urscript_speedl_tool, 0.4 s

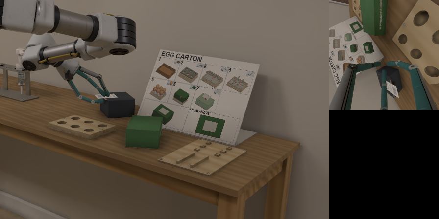R -202 442 1715, 70 65 29, -69 55 47, 21, tips 0 -17 200, 15 8 200, -14 8 199. Base. Camera 553, 1 27 96, 100 -5 0

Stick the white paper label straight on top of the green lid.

speedl(in_tool([-0.055, 0.091, -0.016, 0.33, -0.22, -0.57]), a=5)
rq_move(223)
set_thumb([0.000, 0.000, 0.000])
set_index([0.000, 0.000, 0.000])
set_middle([0.000, 0.000, 0.000])
set_base([0.000, 0.000, 0.000])
